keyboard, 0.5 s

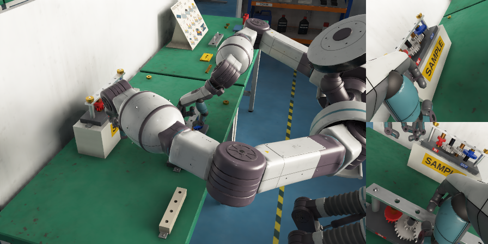R 26 775 1167, -7 99 -13, -97 -3 25, 11, tips 25 35 134, 26 78 136, 9 56 79. L -225 723 1045, -3 100 6, 40 7 -91, 16, tips 24 -33 133, 26 -84 135, 9 -54 93. Base. Camera 877, 0 55 84, 100 0 0

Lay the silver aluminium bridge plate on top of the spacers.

R> f8 x11
